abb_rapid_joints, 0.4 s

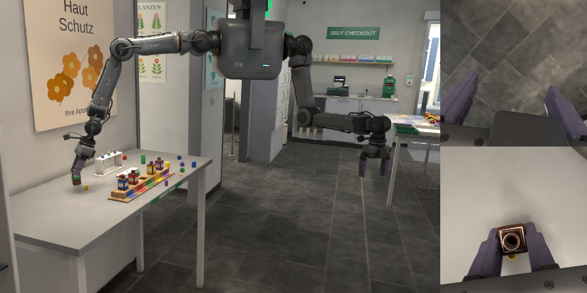R joints 11 88 -102 72 8 -7 -18, 76 -798 971, 13 -39 -91, -95 -32 1, 34. L joints 11 4 22 87 -1 -99 -22, 465 419 1026, 0 0 -100, 0 -100 0, 94. Torso joints 696. Base. Camera 1679 -572 1473, -94 25 -24, 25 97 3
T_ROB_R: MoveAbsJ [11.3,88.5,-101.7,72.1,7.6,-6.9,-17.7], vmax, fine, tool0;
T_ROB_R: g_MoveTo 33.6;
T_ROB_L: MoveAbsJ [10.5,4.2,22.1,87.2,-1.0,-98.5,-21.5], vmax, fine, tool0;
T_ROB_L: g_MoveTo 94.0;
Set_torso [695.8];
Set_base [0.0,0.0,0.0];

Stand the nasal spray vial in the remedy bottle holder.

T_ROB_R: MoveAbsJ [7.6,93.8,-103.2,91.9,18.9,-18.4,-35.1], vmax, fine, tool0;
T_ROB_R: g_MoveTo 23.7;
Set_base [-0.1,0.2,0.0];
